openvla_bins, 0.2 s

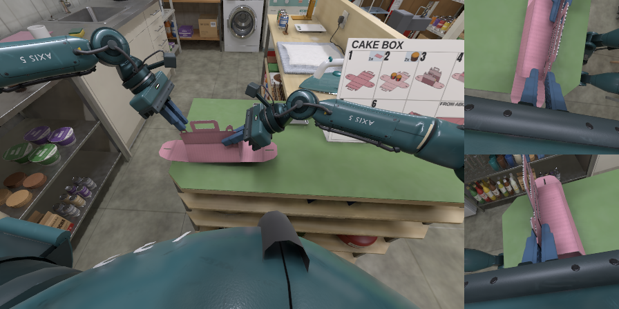R -13 -40 509, -79 31 53, 12 -77 63, 3. L -134 -83 495, 50 60 63, -12 77 -63, 12. Base. Head 12 49. Camera 1329, 0 -65 -76

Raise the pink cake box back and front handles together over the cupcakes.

128 128 129 128 127 129 0 128 120 118 128 128 128 29 128 128 128 128 128
